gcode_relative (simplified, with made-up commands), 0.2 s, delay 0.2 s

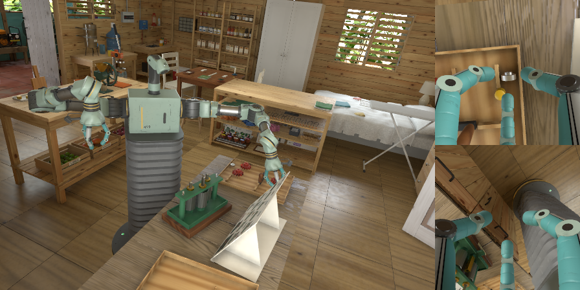R 409 -282 329, 0 0 -100, -96 29 0, 46, tips 0 -31 147, 27 16 147, -27 15 146. L 485 595 94, 26 26 -93, 94 -30 18, 40, tips 0 28 147, 24 -14 147, -24 -14 147. Base. Camera 1612 -158 910, -85 30 -43, 28 95 10

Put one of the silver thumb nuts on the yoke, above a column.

T1 G91 G1 X0.0 Y0.0 Z0.0 A0.0 B0.0 C0.0 S45.8
T2 G91 G1 X1.3 Y0.0 Z-13.8 A-0.5 B0.1 C1.4 S32.0
T2 M100 (thumb) 0.0 -4.0 -1.0
T2 M100 (index) -4.9 2.9 -2.0
T2 M100 (middle) 4.9 2.8 -2.0
